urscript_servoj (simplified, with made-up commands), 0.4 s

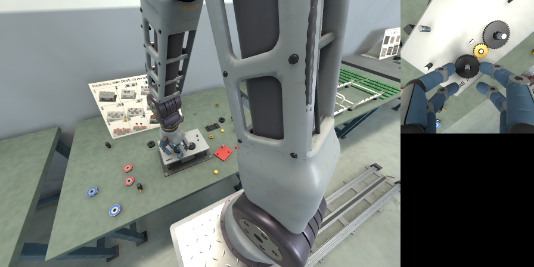R joints -19 19 137 0 24 153, 616 119 111, 1 0 -100, -70 -71 -1, 35, tips 18 -25 147, 18 26 147, -18 23 146, -18 -22 146. Torso joints 443. Base. Head -24 48. Camera 268 158 593, 61 -27 -74, -41 -91 0
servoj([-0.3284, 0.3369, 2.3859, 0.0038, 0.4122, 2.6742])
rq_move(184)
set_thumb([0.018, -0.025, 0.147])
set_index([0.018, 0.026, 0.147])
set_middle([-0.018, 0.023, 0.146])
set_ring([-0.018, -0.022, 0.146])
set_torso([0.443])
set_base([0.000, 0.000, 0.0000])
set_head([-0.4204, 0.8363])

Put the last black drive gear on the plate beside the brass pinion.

servoj([-0.3286, 0.3719, 2.3921, 0.0059, 0.3690, 2.6735])
rq_move(217)
set_thumb([0.018, -0.017, 0.145])
set_index([0.018, 0.013, 0.144])
set_middle([-0.018, 0.015, 0.144])
set_ring([-0.018, -0.014, 0.144])
set_base([0.000, 0.000, 0.0003])
set_head([-0.4229, 0.8363])
